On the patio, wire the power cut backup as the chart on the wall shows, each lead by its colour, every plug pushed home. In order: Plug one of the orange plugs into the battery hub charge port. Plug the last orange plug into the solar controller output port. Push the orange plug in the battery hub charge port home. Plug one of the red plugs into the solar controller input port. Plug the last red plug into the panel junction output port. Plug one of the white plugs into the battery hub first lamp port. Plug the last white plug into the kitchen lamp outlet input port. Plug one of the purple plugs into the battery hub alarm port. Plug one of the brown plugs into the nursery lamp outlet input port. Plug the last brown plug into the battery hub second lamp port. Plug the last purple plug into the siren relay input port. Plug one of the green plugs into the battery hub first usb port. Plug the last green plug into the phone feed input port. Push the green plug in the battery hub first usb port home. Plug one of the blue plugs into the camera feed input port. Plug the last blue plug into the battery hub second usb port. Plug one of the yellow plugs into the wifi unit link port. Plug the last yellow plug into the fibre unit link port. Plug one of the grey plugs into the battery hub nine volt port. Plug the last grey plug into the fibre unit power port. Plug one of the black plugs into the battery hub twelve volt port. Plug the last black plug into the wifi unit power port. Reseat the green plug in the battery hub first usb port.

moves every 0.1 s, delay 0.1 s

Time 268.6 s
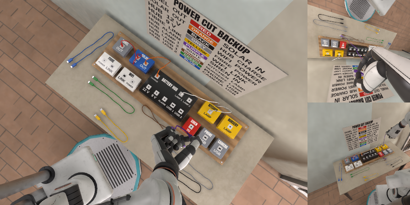C581 R528677254571540557446584508000t524553655i526579657m510563591r486561581l469559573e406657187

R493465509508497493500
R492468509508497493500t501505498
R490472510508497494500t500504498
R487479510506496496500t501505498
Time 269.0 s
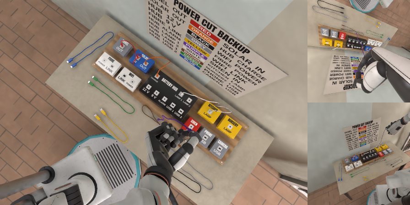C581 R525661258572526564454588516000t524553655i526579657m510563591r486561581l469559573e402657186

R487488510505496498500t501504498
R489494508
R492499505502498499500
hold
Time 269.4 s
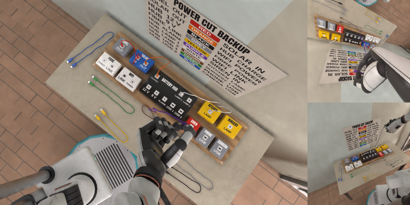C581 R519654263570519569457588520000t525553655i526579657m510563591r486561581l469559573e399657185

hold
hold
R500501499
hold
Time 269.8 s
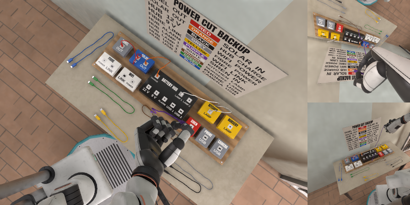C581 R518654263570518570457588520000t525553655i526579657m510563591r486561581l469559573e398657184

hold
hold
hold
hold
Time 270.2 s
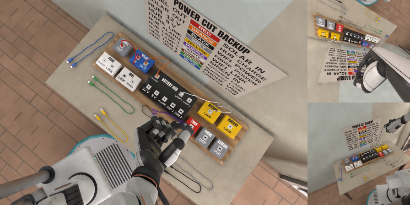C581 R518654263570518570457588520000t525553655i526579657m510563591r486561581l469559573e398657184

hold
hold
hold
hold
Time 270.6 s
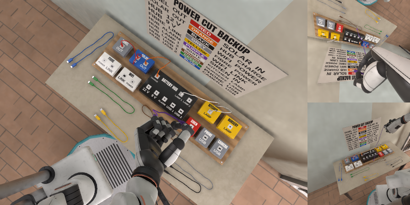C581 R518654263570518570457588520000t525553655i526579657m510563591r486561581l469559573e398657184

hold
hold
hold
hold
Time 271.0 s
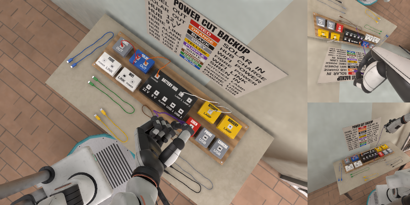C581 R518654263570518570457588520000t525553655i526579657m510563591r486561581l469559573e398657184

hold
hold
hold
hold
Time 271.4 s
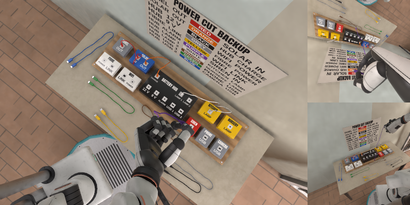C581 R518654263570518570457588520000t525553655i526579657m510563591r486561581l469559573e398657184

hold
hold
hold
hold
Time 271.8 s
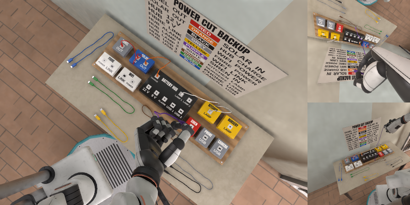C581 R518654263570518570457588520000t525553655i526579657m510563591r486561581l469559573e398657184

hold
hold
hold
hold
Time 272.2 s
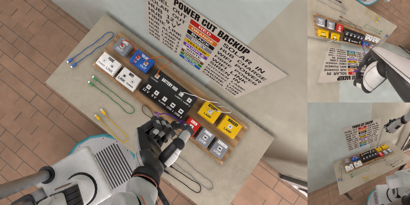C581 R518654263570518570457588520000t525553655i526579657m510563591r486561581l469559573e398657184

hold
hold
hold
hold
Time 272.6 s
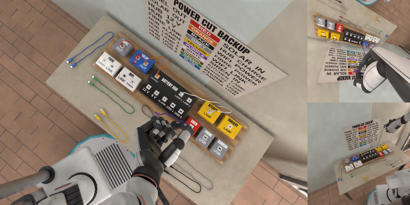C581 R518654263570518570457588520000t525553655i526579657m510563591r486561581l469559573e398657184

hold
hold
hold
hold
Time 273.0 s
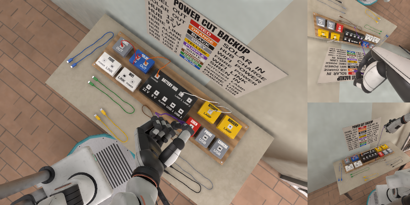C581 R518654263570518570457588520000t525553655i526579657m510563591r486561581l469559573e398657184

hold
hold
hold
hold
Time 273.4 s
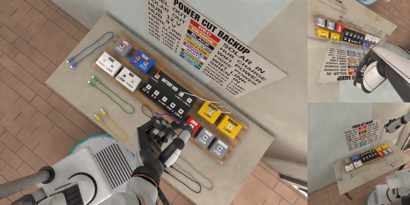C581 R518654263570518570457588520000t525553655i526579657m510563591r486561581l469559573e398657184

hold
hold
hold
hold
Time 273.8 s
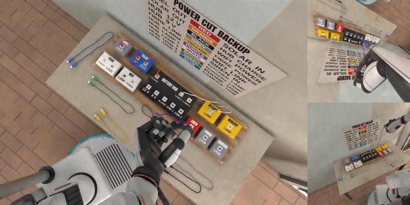C581 R518654263570518570457588520000t525553655i526579657m510563591r486561581l469559573e398657184

hold
hold
hold
hold
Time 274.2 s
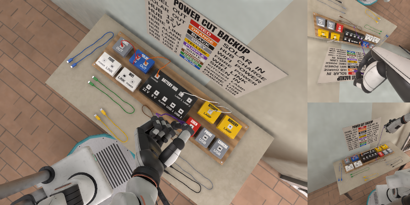C581 R518654263570518570457588520000t525553655i526579657m510563591r486561581l469559573e398657184

hold
hold
hold
hold
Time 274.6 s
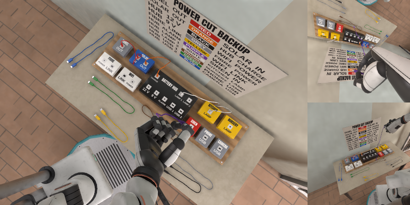C581 R518654263570518570457588520000t525553655i526579657m510563591r486561581l469559573e398657184

hold
hold
hold
R496501502501499500500
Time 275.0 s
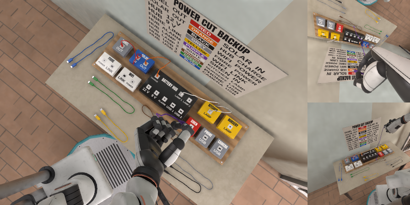C581 R518654263570518570457588520000t525553655i526579657m510563591r486561581l469559573e398657184

R492501505502498500500
R485500509503497500500
R478500514504495501500
R472500517505494501500
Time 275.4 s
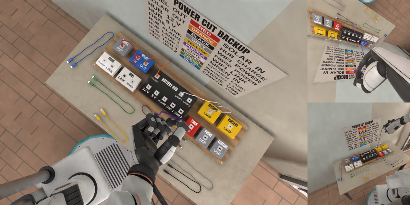C581 R514653266567515573456587522000t525553655i526579657m510563591r486561581l469559573e396657183

R470499520506493501500t501505498
R472500519505492501500t501506497i501495497m500501499
R473501519505492501500t501507497i501494496r500501499l500501499
R473501519506492502500t501508497i501493496m500501499
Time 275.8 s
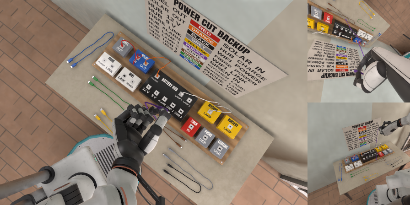C581 R501653275559510580453585524000t525553655i526579657m509564590r486561581l469559573e390658180

R470500520506492502500t501508496m500500499
R470501520506492502500t501509496i501492496
R469501520506491502500r499500499
R470500521505491502500
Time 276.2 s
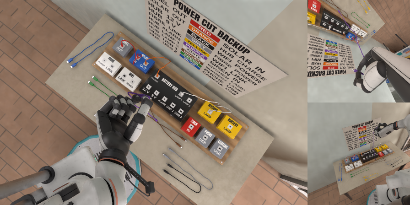C581 R488652284550504586448581527000t525553655i526579657m510564589r486561580l468560572e386658177

R470499522505491502500
R470499522506491503500
R470500521506491503500
R468501520505491503500
